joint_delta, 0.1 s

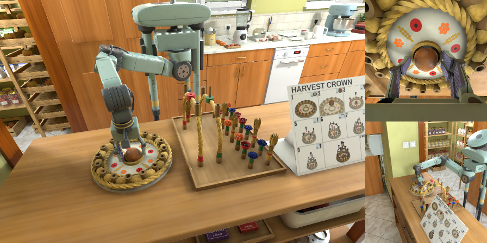R joints 74 110 -97 88 -68 94 12, 667 -277 43, -17 0 -98, -1 -100 0, 72. Torso joints 615. Base. Camera 1245 -202 522, -82 17 -54, 23 97 -4

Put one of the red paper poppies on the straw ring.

R502505506499504503499500 B500500500
